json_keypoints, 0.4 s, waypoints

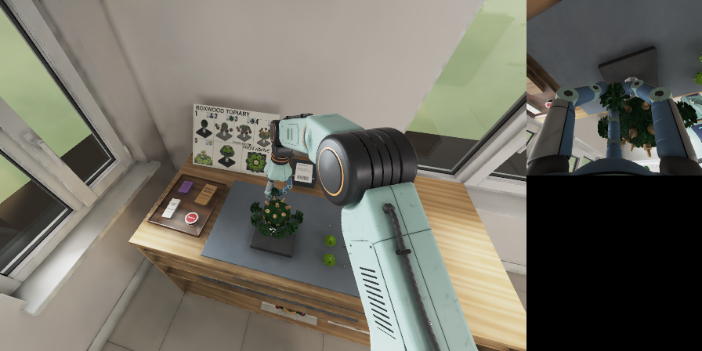R 523 315 946, -12 5 -99, -75 -66 6, 26, tips 0 -19 146, 17 10 145, -22 12 146. Base. Head 15 48. Camera 44 230 1573, 65 17 -74, 26 -97 0
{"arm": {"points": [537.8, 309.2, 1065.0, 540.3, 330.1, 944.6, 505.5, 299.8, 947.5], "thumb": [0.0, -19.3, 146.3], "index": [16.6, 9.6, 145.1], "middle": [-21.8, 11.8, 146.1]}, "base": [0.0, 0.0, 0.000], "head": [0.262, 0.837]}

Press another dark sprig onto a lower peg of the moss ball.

{"arm": {"points": [537.8, 309.2, 1067.0, 534.7, 325.1, 947.1, 511.2, 304.7, 949.0], "thumb": [-1.0, -8.6, 141.7], "index": [14.2, 7.1, 144.0], "middle": [-10.2, 0.6, 139.7]}, "base": [-0.2, -0.2, 0.000]}
